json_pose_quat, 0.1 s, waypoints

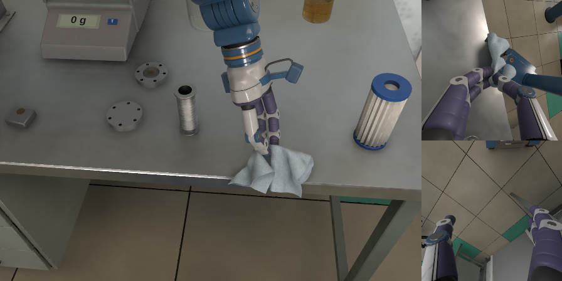R 659 -225 92, 0 0 -100, 0 100 0, 126, tips 0 -75 146, 12 74 147, -12 74 147. L 570 247 52, -7 -46 -88, -84 -46 30, 0, tips 0 8 146, 12 -6 147, -12 -5 147. Camera 252 -32 565, 38 52 -77, 78 -63 -4
{"right": {"position": [0.659, -0.225, 0.092], "rotation": [0.002, 0.000, -1.000, 0.000], "gripper": 0.126, "thumb": [0.000, -0.075, 0.146], "index": [0.012, 0.074, 0.147], "middle": [-0.012, 0.074, 0.147]}, "left": {"position": [0.570, 0.247, 0.052], "rotation": [0.225, 0.849, -0.471, 0.086], "gripper": 0.000, "thumb": [0.000, 0.008, 0.146], "index": [0.012, -0.006, 0.147], "middle": [-0.012, -0.005, 0.147]}}

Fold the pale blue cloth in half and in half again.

{"right": {"position": [0.660, -0.225, 0.091], "rotation": [0.001, 0.000, -1.000, 0.000]}, "left": {"position": [0.571, 0.248, 0.052], "rotation": [0.268, 0.799, -0.523, 0.126], "thumb": [0.000, 0.001, 0.143], "index": [0.012, -0.001, 0.145], "middle": [-0.012, 0.001, 0.145]}}
